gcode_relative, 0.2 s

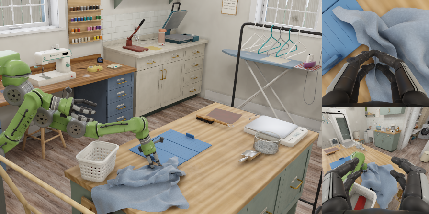R 504 307 1284, 67 70 -24, 72 -69 1, 74, tips 18 -45 147, 18 45 146, -18 45 146, -18 -45 146. L 627 621 935, 24 30 -92, 77 -64 0, 0, tips 19 3 146, 18 -5 148, -18 -7 147, -18 8 147. Camera 1706 -711 1924, -58 73 -36, 77 64 5

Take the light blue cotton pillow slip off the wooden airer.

T1 G91 G1 X0.2 Y0.2 Z-0.1 A0.0 B0.0 C0.0 S74.7
T2 G91 G1 X-1.5 Y22.7 Z18.5 A3.0 B-2.2 C0.0 S0.0
